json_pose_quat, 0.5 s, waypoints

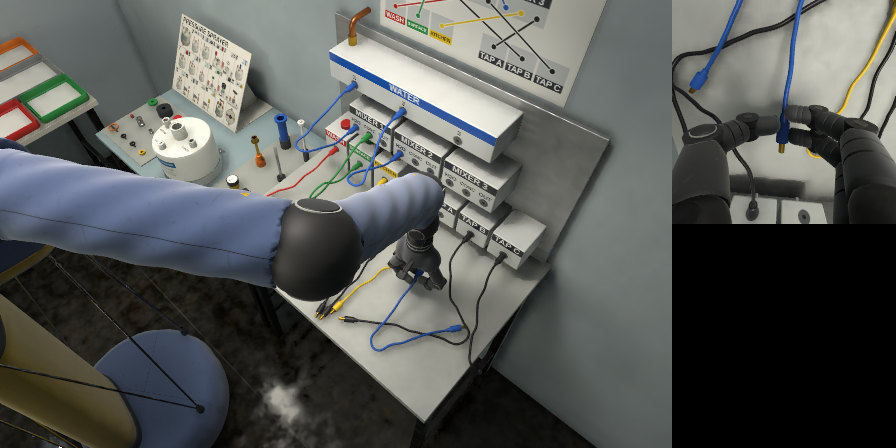R 768 -578 874, 6 2 -100, -21 98 0, 6, tips 0 -16 158, 15 10 161, -15 15 160. Base. Camera 255 -969 1961, 35 49 -80, 76 -64 -6
{"arm": {"position": [0.768, -0.578, 0.874], "rotation": [0.032, -0.104, 0.994, 0.006], "gripper": 0.006, "thumb": [0.000, -0.016, 0.158], "index": [0.015, 0.010, 0.161], "middle": [-0.015, 0.015, 0.160]}, "base": [0.000, 0.000, 0.000]}

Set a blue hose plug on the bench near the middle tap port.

{"arm": {"position": [0.767, -0.576, 0.860], "rotation": [0.035, -0.104, 0.994, 0.005], "gripper": 0.000, "thumb": [0.000, -0.009, 0.155], "index": [0.015, 0.002, 0.157], "middle": [-0.015, 0.009, 0.157]}}
